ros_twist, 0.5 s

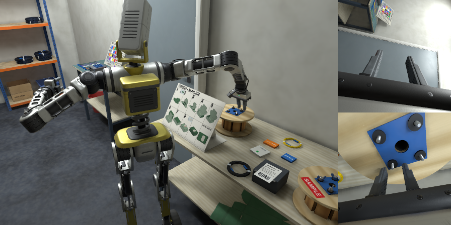R 10 -662 949, 7 -23 -97, 95 31 0, 32. L 418 394 1129, 91 -41 0, 0 0 100, 50. Base. Camera -1119 223 1620, 84 -29 -46, -34 -94 -2

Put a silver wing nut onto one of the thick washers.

right_twist: {linear: {x: 0.122, y: 0.006, z: 0.037}, angular: {x: 0.01, y: 0.00, z: -0.04}}
right_gripper: {position: 0.036}
left_twist: {linear: {x: 0.000, y: 0.000, z: 0.000}, angular: {x: 0.00, y: 0.00, z: 0.00}}
left_gripper: {position: 0.050}
cmd_vel: {linear: {x: 0.000, y: 0.000}, angular: {z: 0.000}}
